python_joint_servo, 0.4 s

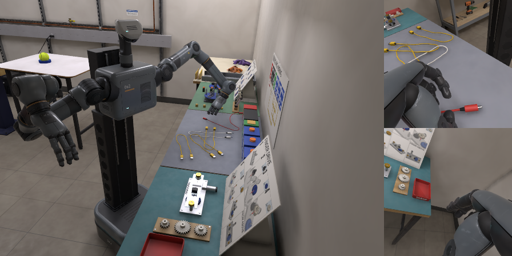R joints -19 64 60 123 83 -99 7, 370 -525 315, 0 0 -100, 100 0 0, 96, tips 17 -13 122, 29 106 123, 6 107 125, -18 107 121. L joints 27 116 -87 86 -24 76 60, 226 541 56, -38 -2 -92, -28 96 9, 9, tips 17 -28 108, 25 -64 109, 6 -44 75, -13 -40 67. Torso joints 618. Base. Camera 1128 -827 789, -54 70 -46, 78 63 4
right.servo_j([-0.330, 1.113, 1.044, 2.152, 1.443, -1.727, 0.121])
right.gripper.move(0.096)
right.move_thumb(0.017, -0.013, 0.122)
right.move_index(0.029, 0.106, 0.123)
right.move_middle(0.006, 0.107, 0.125)
right.move_ring(-0.018, 0.107, 0.121)
left.servo_j([0.465, 2.029, -1.520, 1.500, -0.426, 1.321, 1.041])
left.gripper.move(0.009)
left.move_thumb(0.017, -0.028, 0.108)
left.move_index(0.025, -0.064, 0.109)
left.move_middle(0.006, -0.044, 0.075)
left.move_ring(-0.013, -0.040, 0.067)
torso.move(0.618)
base.move(0.000, 0.000, 0.000)

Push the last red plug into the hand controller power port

right.servo_j([-0.330, 1.112, 1.046, 2.152, 1.443, -1.728, 0.119])
left.servo_j([0.441, 2.027, -1.554, 1.550, -0.378, 1.237, 1.038])
left.move_index(0.026, -0.064, 0.109)
left.move_middle(0.006, -0.043, 0.075)
left.move_ring(-0.013, -0.040, 0.066)
